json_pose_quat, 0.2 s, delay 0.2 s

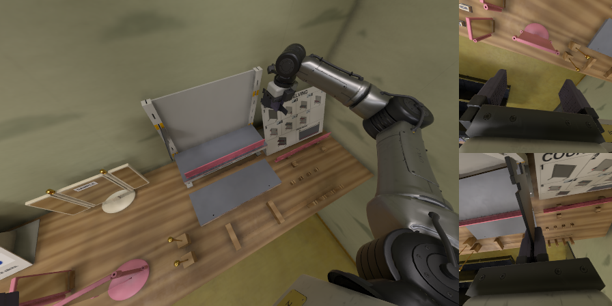R 507 -471 347, -1 0 -100, -14 -99 0, 3. L 350 341 439, 0 0 -100, 0 -100 0, 94. Head -35 58. Camera 216 -39 767, 43 -30 -85, -57 -82 0
{"right": {"position": [0.507, -0.471, 0.347], "rotation": [0.001, -0.998, 0.070, 0.003], "gripper": 0.003}, "left": {"position": [0.350, 0.341, 0.439], "rotation": [0.000, 1.000, 0.000, 0.000], "gripper": 0.094}, "head": [-0.610, 1.012]}

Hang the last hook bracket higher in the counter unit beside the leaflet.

{"right": {"position": [0.520, -0.457, 0.335], "rotation": [0.000, -0.998, 0.070, 0.002], "gripper": 0.000}, "left": {"position": [0.351, 0.340, 0.439]}, "head": [-0.607, 1.012]}
